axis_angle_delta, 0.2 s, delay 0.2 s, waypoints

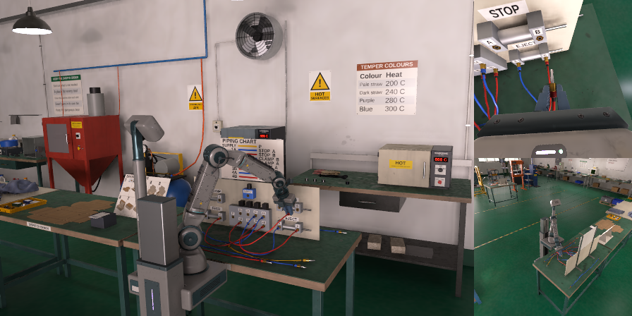R 524 -298 1019, 49 -6 -87, -13 -99 0, 14. Base. Camera -1316 -1062 1625, 85 50 -16, 50 -87 -3

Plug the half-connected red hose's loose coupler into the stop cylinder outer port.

position: 6.7 0.6 -1.3; rotation: 0.01 0.01 1.00 6.5; gripper: 0.0
base: 0.0 0.0 -0.1
